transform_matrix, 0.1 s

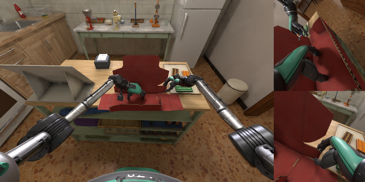R 621 -181 860, -2 41 -91, 99 14 3, 25, tips 15 27 125, 24 66 125, 7 67 125, -10 40 67, -21 39 59. L 548 29 838, 18 1 -98, -16 99 -2, 79, tips 15 0 125, 24 -94 126, 7 -94 125, -10 -41 66, -22 -39 60. Base. Head 2 45. Camera 95 4 1395, 68 3 -73, 4 -100 0
right matrix: -0.140 0.990 -0.025 0.621 0.903 0.137 0.408 -0.181 0.407 0.035 -0.913 0.860; gripper: 0.025; thumb: 0.015 0.027 0.125; index: 0.024 0.066 0.125; middle: 0.007 0.067 0.125; ring: -0.010 0.040 0.067; little: -0.021 0.039 0.059
left matrix: -0.971 -0.157 0.179 0.548 -0.157 0.987 0.010 0.029 -0.178 -0.018 -0.984 0.838; gripper: 0.079; thumb: 0.015 0.000 0.125; index: 0.024 -0.094 0.126; middle: 0.007 -0.094 0.125; ring: -0.010 -0.041 0.066; little: -0.022 -0.039 0.060
base: 0.000 0.000 0.000
head: 0.038 0.785

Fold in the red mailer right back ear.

right matrix: -0.140 0.990 -0.024 0.605 0.910 0.138 0.392 -0.181 0.391 0.033 -0.920 0.855; index: 0.024 0.067 0.126; middle: 0.007 0.067 0.126
left matrix: -0.973 -0.157 0.169 0.547 -0.155 0.988 0.023 0.032 -0.170 -0.004 -0.985 0.820; gripper: 0.083; thumb: 0.015 0.001 0.124; index: 0.025 -0.098 0.124; little: -0.021 -0.039 0.059
head: 0.035 0.784
